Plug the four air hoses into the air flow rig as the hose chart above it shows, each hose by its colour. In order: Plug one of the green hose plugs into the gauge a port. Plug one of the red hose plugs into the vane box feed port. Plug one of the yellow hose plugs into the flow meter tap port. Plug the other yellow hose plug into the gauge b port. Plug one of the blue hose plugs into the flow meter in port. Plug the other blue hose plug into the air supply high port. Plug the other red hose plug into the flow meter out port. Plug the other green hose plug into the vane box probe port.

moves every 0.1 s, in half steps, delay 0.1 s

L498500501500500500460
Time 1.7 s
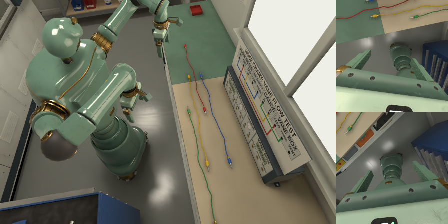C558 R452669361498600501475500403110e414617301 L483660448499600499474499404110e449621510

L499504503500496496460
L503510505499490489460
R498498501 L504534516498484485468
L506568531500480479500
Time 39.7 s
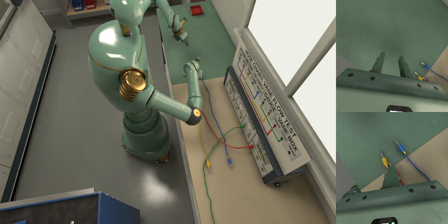C558 R527735464514587546596499471000e515695368 L516712526536591522555499416038e460648575

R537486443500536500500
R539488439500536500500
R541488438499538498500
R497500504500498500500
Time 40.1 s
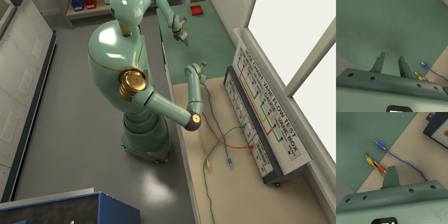C558 R535732451527587541584500446000e513693359 L516712526536591522555499416038e460648575

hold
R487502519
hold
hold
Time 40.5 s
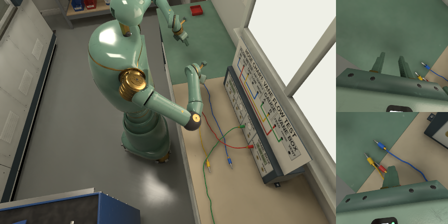C558 R534732453525587542587500450000e513693359 L516712526536591522555499416038e460648575

R496482505500492500538
R490468515500484500500
R482470533500474500500
R474482551500468500500
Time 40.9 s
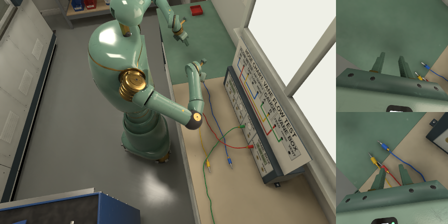C558 R533728456521587544590500457038e515691359 L516712526536591522555499416038e460648575

R467504564500466500500
R465524568500466500500
R470534556500470500500
R477534541500476500500
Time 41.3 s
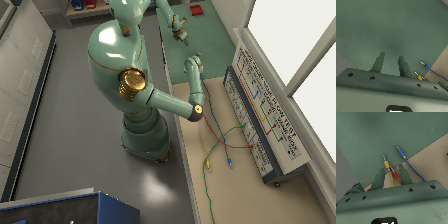C558 R526731469510588547598500481038e517691370 L516712526536591522555499417038e460648575

R486530524500484500500
R492524511502490499500
R497514504
R500508500
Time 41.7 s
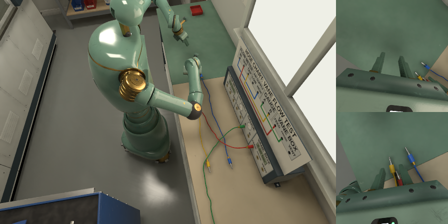C558 R524737474504587548600500492038e516695375 L516712526536591522555499416038e460648575

R500502500500500500500
hold
hold
R492520509500498500491
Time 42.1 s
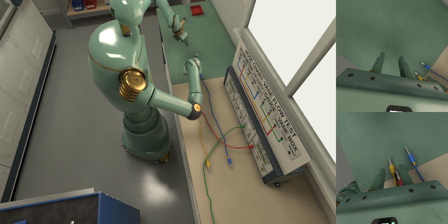C558 R524737474504587548600499492038e516696375 L516712526536591522555499416038e460648575

R487540517500496500500
R489540513
R495528503499498498500
R498516492
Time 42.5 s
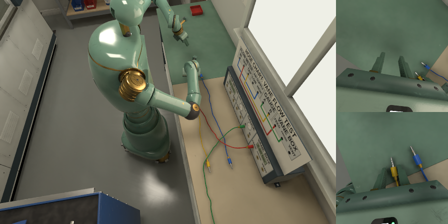C558 R522744477503588548600500494029e514699377 L516712526536591522555499416038e460648575

R499506487500500500500
hold
R500500496
hold
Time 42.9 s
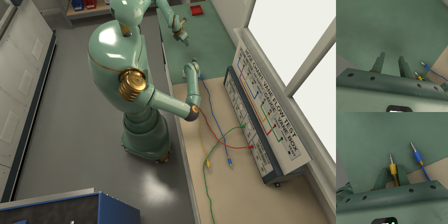C558 R522746475504588548600499494029e513700376 L516712526536591522555499416038e460648575

hold
R500500500500500500471
hold
R497498499
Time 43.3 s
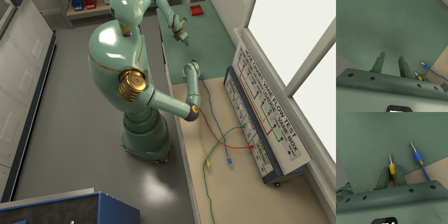C558 R522746475503588548600499494015e513700376 L516712526536591522555499416038e460648575

hold
R500496500
R504484495500504500500
R508470489500512500500
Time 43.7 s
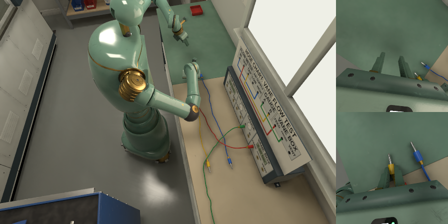C558 R522745475504588548600499494014e513700376 L516712526536591522555499416038e460648575

R514464480500522500500
R519466473500532500500
R525472463500536500500
R527474455500536500500
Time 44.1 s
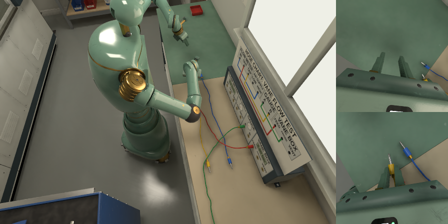C558 R526738468514588546596499472014e514697371 L516712526536591522555499416038e460648575

R532478447500536500500
R537480443499536498500
R538482437499536498500
R540484436500536500500
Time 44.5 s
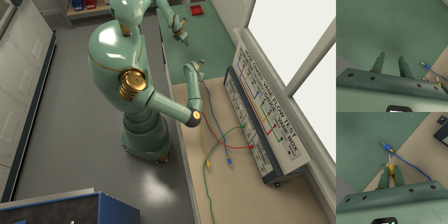C558 R533734458525587542587499450014e514695365 L516712526536591522555499416038e460648575

R542488433500538500500
R543492430498538501500
R545494429498536501500
R548494430500536500500
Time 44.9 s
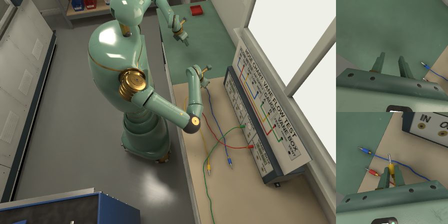C558 R543731441536588532568499426014e512691353 L516712526536591522555499416038e460648575

R548498430500536500500
R547500432499538498500
R544502436499538498500
R542502440500536500500
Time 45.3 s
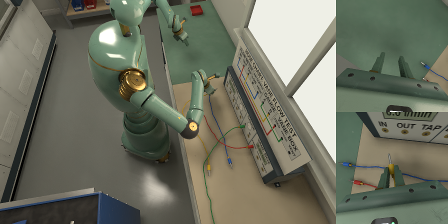C558 R552731427544587521545499411014e509689346 L516712526536591522555499416038e460648575

R541504442500536500500
R540506450500536500500
R535508460500530500500
R531510469497524499500
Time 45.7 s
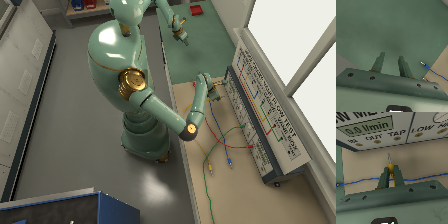C558 R560732417547588511523500403014e508688344 L516712526536591522555499416038e460648575

R528512477
R527510487500504500500
R517506493
R506502499
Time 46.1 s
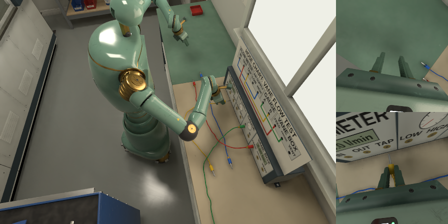C558 R566735412547588507515499401014e508689345 L516712526536591522555499416038e460648575

hold
hold
hold
R512502505
R524502510
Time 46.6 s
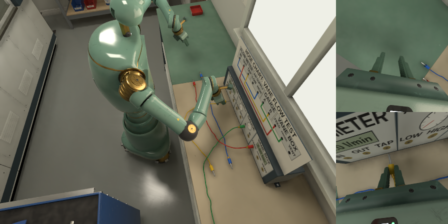C558 R566735413548588507515499401014e508689345 L516712526536591522555499416038e460648575

R528500509501500502500
R525498504
R525500504500500500500
R528500505
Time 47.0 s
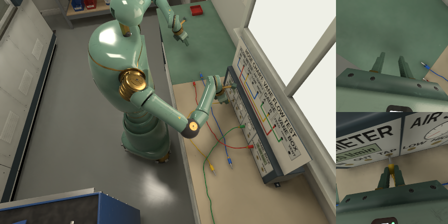C558 R572735414547588507515500401014e510689348 L516712526536591522555499416038e460648575

R531500506
R535500505
R534500504
R530500504
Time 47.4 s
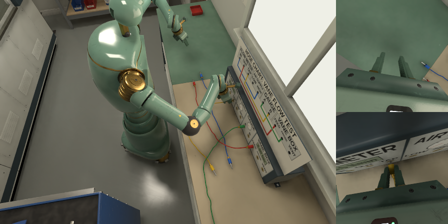C558 R576735415546589506515499401014e512689351 L515712525536591522555499416038e460648575

hold
R513500502
R504500500
R497500499
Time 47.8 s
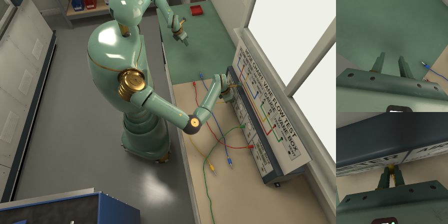C558 R578735415545589506515499401014e513688352 L515712525536591522555499416038e460648575

hold
hold
R498500501
hold
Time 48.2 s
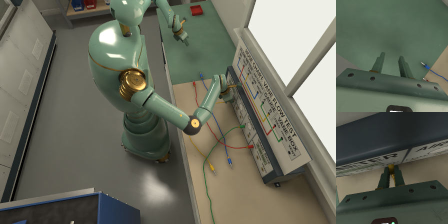C558 R578736415546588506515499401014e512689351 L516712526536591522555499417038e460648575

hold
R496500500
hold
hold
hold
hold
R497498499
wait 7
R497498499500500500524
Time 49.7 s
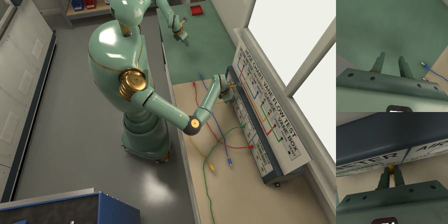C558 R578736415547588507515499401014e512689351 L516712526536591522555499416038e460648575

hold
R500498500
hold
R496496497
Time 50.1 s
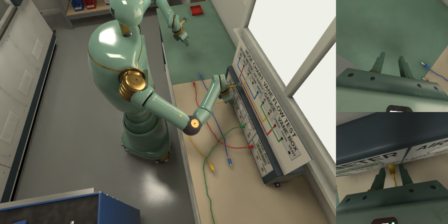C558 R578736415547588507515499401038e512689351 L516712526536591522555499416038e460648575

R484480488
R471464473500502500500
R464460452500512500500
R460464433500524500500
